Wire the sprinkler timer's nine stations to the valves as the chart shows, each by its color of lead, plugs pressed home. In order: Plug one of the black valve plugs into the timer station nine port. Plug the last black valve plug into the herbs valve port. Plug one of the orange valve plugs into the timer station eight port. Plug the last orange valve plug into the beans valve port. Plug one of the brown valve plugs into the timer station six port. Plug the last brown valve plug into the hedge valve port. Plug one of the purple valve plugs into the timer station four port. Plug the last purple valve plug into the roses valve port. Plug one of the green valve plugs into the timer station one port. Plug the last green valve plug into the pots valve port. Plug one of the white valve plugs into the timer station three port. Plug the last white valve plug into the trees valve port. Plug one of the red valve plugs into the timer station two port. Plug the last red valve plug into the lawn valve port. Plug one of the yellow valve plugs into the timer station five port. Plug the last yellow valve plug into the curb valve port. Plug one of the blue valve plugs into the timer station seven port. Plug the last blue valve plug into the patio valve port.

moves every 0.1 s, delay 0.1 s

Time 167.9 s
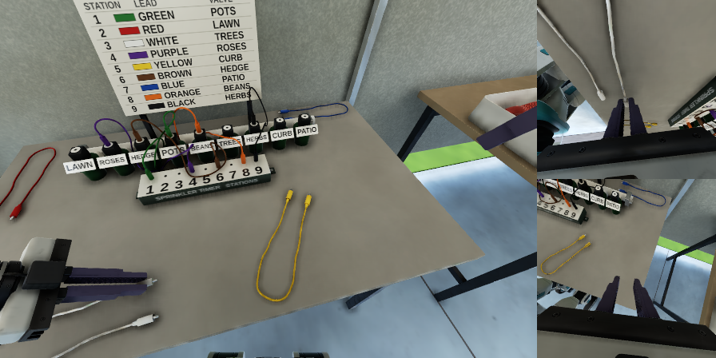C549 R592558321485594532590500543032e637527242 L441613281561577519471500596012e367540203 E500550

L500467514497520519500
L501467513498521520500
L502467512500522520500
L501468512502522520500
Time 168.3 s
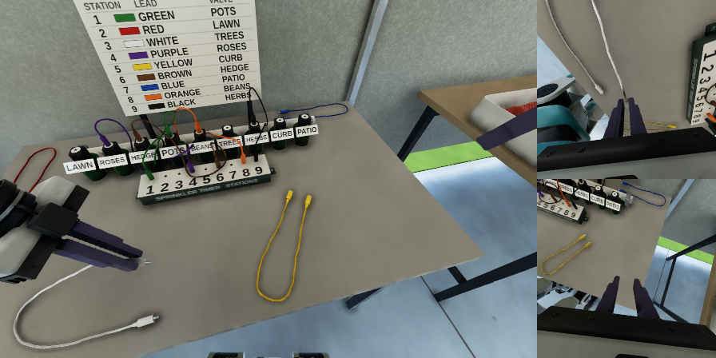C549 R592558321485594532590500543032e637527242 L441598287538592500502499600012e363536229 E500550

L501471515503521520500
L502475519505521519500
L501481525507522519500
L500485529508522519500e527471543
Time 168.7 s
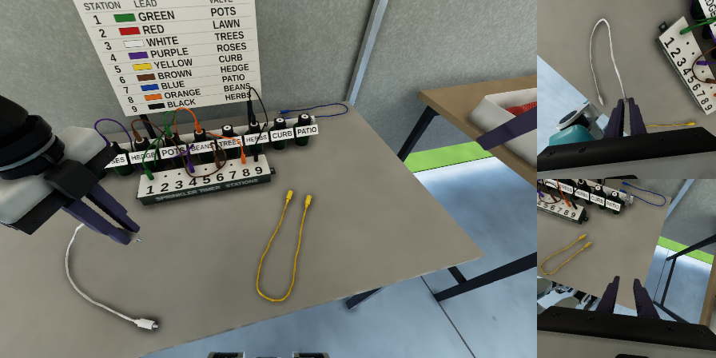C549 R592558321486594532590500543032e637527242 L441586294508600498535499594012e369526256 E500550

L501487532509521518500e527471535
L501488533511521517500e524478527
L500489533513522516500e520485520
L500490534515522514500e516489514
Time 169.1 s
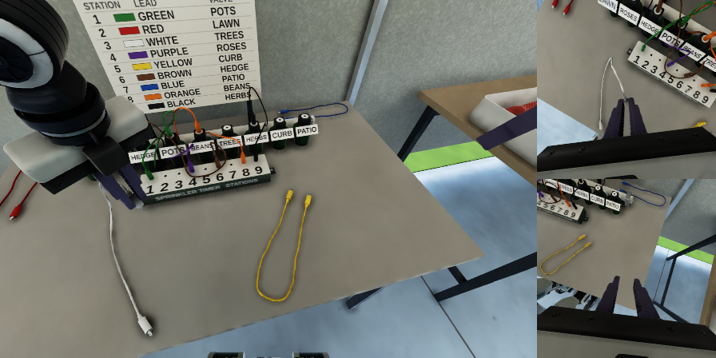C549 R592558321485594532590500543032e637527242 L441581307485598511561500580012e381514272 E500550

L501492535516522513500e510493509
L502494535516522512500e507497506
L502498536517521511500e502502503
L502502537518521509500e495512500
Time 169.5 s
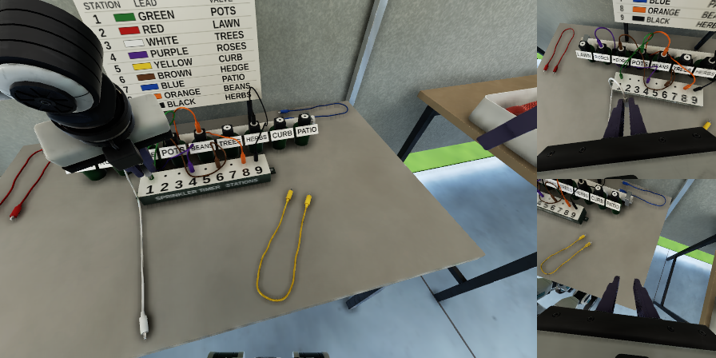C549 R592558321485594531590500543032e637527242 L441577324474586544586500551012e386511277 E500550

L501510534516519507500
L500519529514515505500
L500530521510510503500
L499539515505505501500
